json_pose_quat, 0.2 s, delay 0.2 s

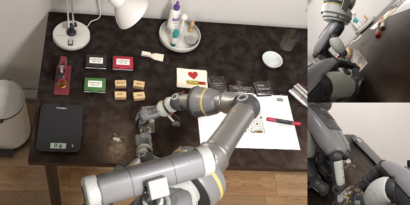R 533 -370 778, 17 22 -96, 58 77 27, 0, tips 12 31 105, 17 43 106, 2 42 106, -11 39 103, -23 40 92. L 475 -341 750, 24 -25 -94, -65 67 -35, 0, tips 27 -65 80, 24 -92 102, 5 -33 54, -8 -32 50, -18 -32 46. Camera -20 426 2360, 31 -48 -82, -72 -68 12
{"right": {"position": [0.533, -0.370, 0.778], "rotation": [0.045, 0.314, 0.939, 0.130], "gripper": 0.000, "thumb": [0.012, 0.031, 0.105], "index": [0.017, 0.043, 0.106], "middle": [0.002, 0.042, 0.106], "ring": [-0.011, 0.039, 0.103], "little": [-0.023, 0.040, 0.092]}, "left": {"position": [0.475, -0.341, 0.750], "rotation": [0.067, -0.368, 0.912, -0.166], "gripper": 0.000, "thumb": [0.027, -0.065, 0.080], "index": [0.024, -0.092, 0.102], "middle": [0.005, -0.033, 0.054], "ring": [-0.008, -0.032, 0.050], "little": [-0.018, -0.032, 0.046]}}

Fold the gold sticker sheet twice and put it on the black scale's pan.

{"right": {"position": [0.534, -0.370, 0.772], "rotation": [0.045, 0.314, 0.938, 0.135], "thumb": [0.014, 0.046, 0.101], "index": [0.016, 0.033, 0.103], "middle": [0.003, 0.037, 0.104], "ring": [-0.011, 0.038, 0.102], "little": [-0.023, 0.041, 0.092]}, "left": {"position": [0.475, -0.341, 0.747], "rotation": [0.066, -0.368, 0.913, -0.161], "thumb": [0.027, -0.066, 0.079], "index": [0.024, -0.087, 0.104], "middle": [0.004, -0.033, 0.054], "ring": [-0.008, -0.032, 0.049], "little": [-0.019, -0.031, 0.046]}}
